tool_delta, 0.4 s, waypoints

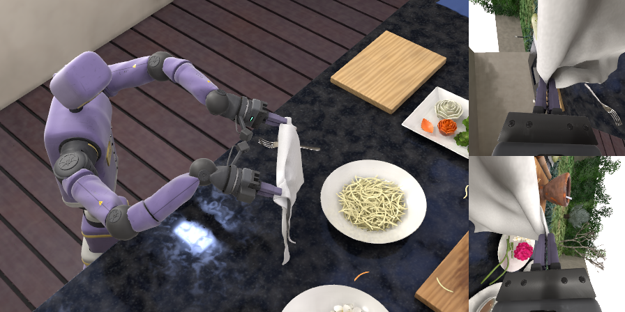R 25 1134 865, 92 37 -9, 37 -93 -4, 2. L 51 1158 1116, 92 38 -10, -37 93 3, 2. Camera 1440, -5 75 65, 100 6 0

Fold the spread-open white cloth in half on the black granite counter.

R500500500500500500503 L500500500500500500498
